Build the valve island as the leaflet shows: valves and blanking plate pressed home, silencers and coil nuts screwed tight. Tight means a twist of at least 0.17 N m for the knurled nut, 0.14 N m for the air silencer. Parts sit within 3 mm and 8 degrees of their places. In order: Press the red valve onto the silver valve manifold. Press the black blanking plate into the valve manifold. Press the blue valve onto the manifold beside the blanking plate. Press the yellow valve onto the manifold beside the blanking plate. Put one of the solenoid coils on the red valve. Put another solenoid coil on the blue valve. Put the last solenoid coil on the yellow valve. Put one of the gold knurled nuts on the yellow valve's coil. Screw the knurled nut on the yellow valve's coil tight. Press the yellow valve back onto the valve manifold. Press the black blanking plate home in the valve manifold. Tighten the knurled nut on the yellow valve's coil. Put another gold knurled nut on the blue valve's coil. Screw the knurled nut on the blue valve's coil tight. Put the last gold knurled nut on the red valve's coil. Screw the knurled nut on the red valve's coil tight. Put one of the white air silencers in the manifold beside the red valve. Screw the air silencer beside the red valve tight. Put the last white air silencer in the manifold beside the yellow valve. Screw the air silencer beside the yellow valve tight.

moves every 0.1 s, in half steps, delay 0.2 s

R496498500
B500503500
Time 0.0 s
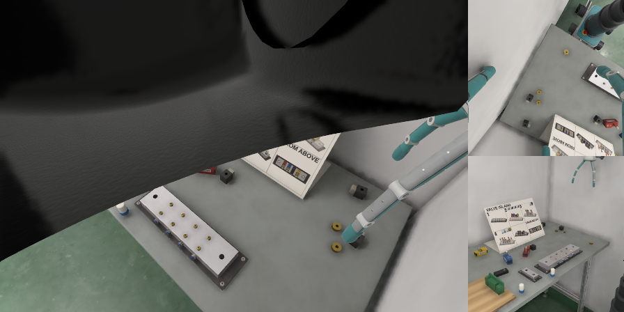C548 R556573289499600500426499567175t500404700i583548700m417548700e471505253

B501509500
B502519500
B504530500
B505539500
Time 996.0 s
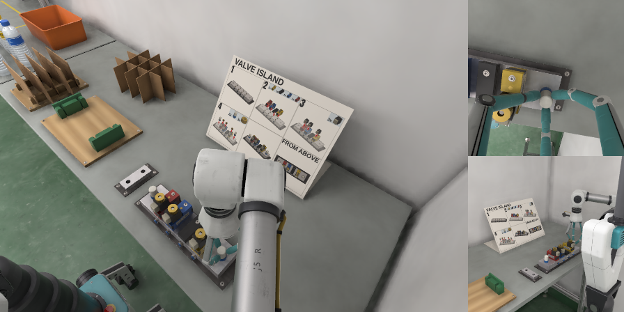C548 R495657311501600498550498413019t500484700i514508700m486508700e490591224

Rt500506498i490494496m507496497
R496498500t500510497i487493496m510494496
R496498500500512500500t500508497i489494496m508495497
R496496500500548500500
R496496500500584500500
R496496500500608500500i489494496m508494497
R498496500500616498500
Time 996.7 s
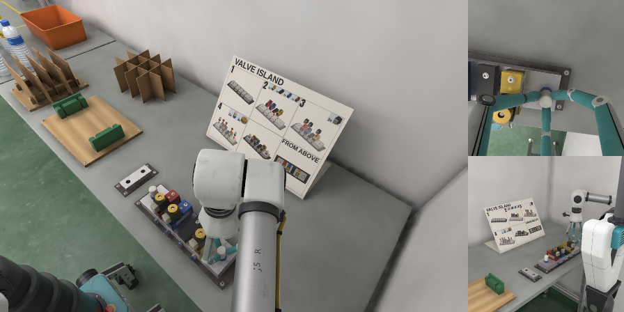C548 R495657311500600498535498406017t500485699i513507700m487508699e490591224

R498496500500618498500
R498496500500606500500
R498496500500570500500
hold
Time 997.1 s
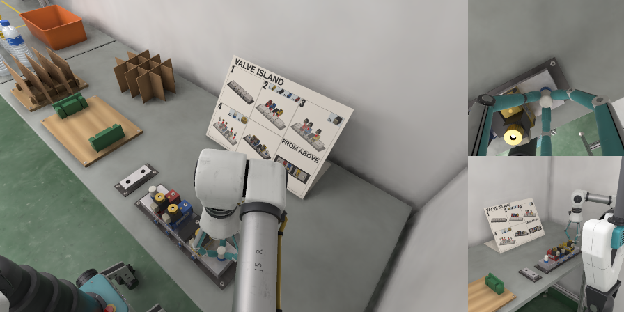C548 R495657311499600498466498406017t500485699i514507700m488508699e490591224

hold
hold
Rt500507498i490496496m506494497
Rt500503499i495498499m503497499
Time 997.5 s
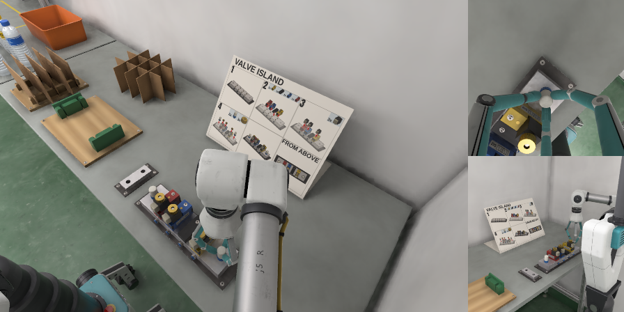C548 R495657311499600498447498415017t500485699i513507700m487508699e490591224

Rt500499500i501500500m500501500
R496496500i501500500m500501500
Rt500498500i502501500m499501500
Rt500498500i502501500m498501500
Rt500497500i503501500m497501500
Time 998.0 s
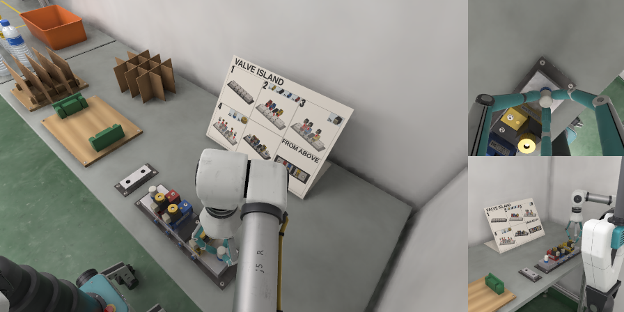C548 R495657311499600498447498415022t500482699i516508700m485509699e490591224

Ri503502500m497501500
hold
Rt500499500
hold
R496498500500474500500m499500500
R496498500500440500500
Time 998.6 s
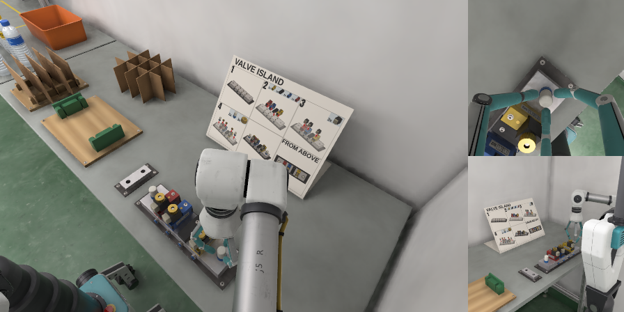C548 R495657311499600498447498415028t500480699i519510700m483510700e490591224

R496498500500412500500
R498496500500400500500
R498496500500398500500e497490494
R496496500500398500500
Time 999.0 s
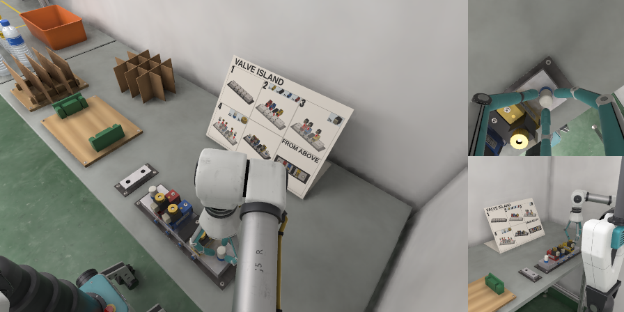C548 R495657311499600498481498402029t500479699i519510700m482510700e490592224

R496498500502412500500
R496498500502432500500
R498498500500460500500
hold
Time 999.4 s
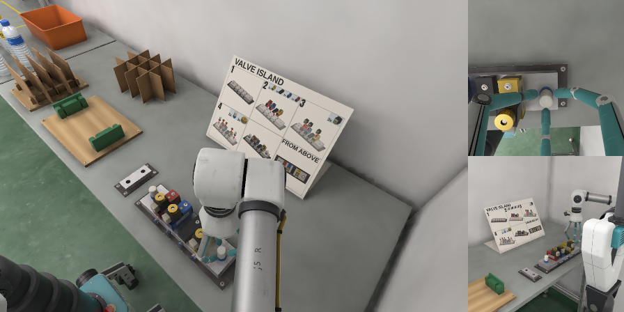C548 R495657311500600498538498408029t500479699i519510700m482510700e490590224

hold
hold
Ri498499499m501500500
Rt500504500i494497499m505498500
